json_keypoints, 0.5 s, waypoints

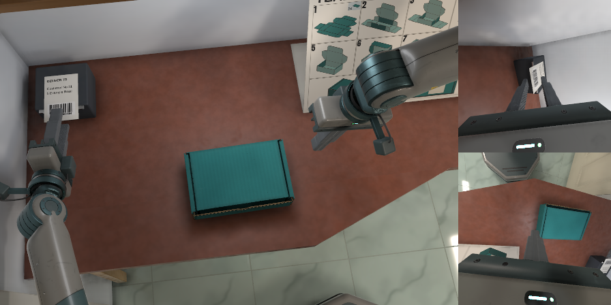R 587 -18 173, 6 21 -98, 27 94 21, 0. L 890 446 88, 87 -28 -41, 39 -13 91, 36. Base. Camera 360 283 1072, 30 -14 -94, -42 -91 0
{"right": {"points": [579.2, -42.8, 290.7, 584.1, -27.6, 171.3, 589.5, -8.8, 175.6]}, "left": {"points": [785.5, 479.2, 136.4, 900.7, 442.4, 113.1, 879.3, 449.4, 62.3]}, "base": [0.0, 0.0, 0.000]}

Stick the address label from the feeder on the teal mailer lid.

{"right": {"points": [578.4, -42.6, 291.2, 583.2, -27.5, 171.8, 588.7, -8.5, 176.2]}, "left": {"points": [797.2, 474.8, 135.0, 905.6, 440.5, 95.3, 897.9, 443.0, 77.0]}}
